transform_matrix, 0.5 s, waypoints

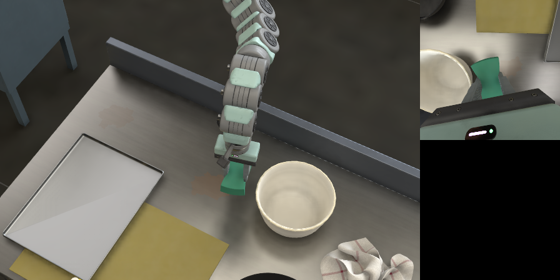R 628 230 145, 1 0 -100, 25 -97 0, 42. Base. Camera 1470 646 1729, -48 -28 -83, -49 87 -1
matrix: 0.969 0.247 0.009 0.628 0.247 -0.969 0.002 0.230 0.010 0.000 -1.000 0.145; gripper: 0.042
base: 0.000 0.000 0.000

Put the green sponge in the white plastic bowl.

matrix: 0.969 0.247 0.002 0.617 0.247 -0.969 0.001 0.337 0.002 0.000 -1.000 0.164; gripper: 0.040
